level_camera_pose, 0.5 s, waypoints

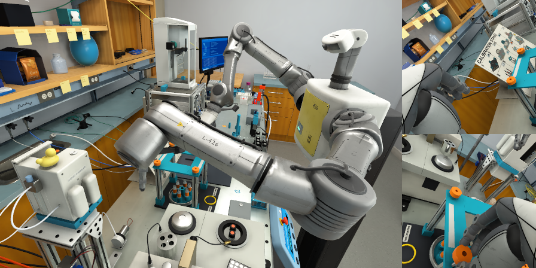R 35 475 817, 0 100 0, -66 0 -75, 17, tips 16 34 134, 26 69 135, 7 66 134, -11 47 60. L -168 381 505, -12 96 24, 44 26 -86, 104, tips 9 10 133, 25 -112 135, 6 -113 135, -11 -113 131. Base. Camera 731, 1 46 89, 100 -3 0
R509619454500600500434500425017t500500500i500500500m500500500r500500500 L458595376488596524544526414104t500500500i500500500m500500500r500500500 B500500500

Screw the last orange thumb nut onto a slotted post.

R509619455500600500434500425002t500520493i498487496m500493496 L458595376488597523545526414104
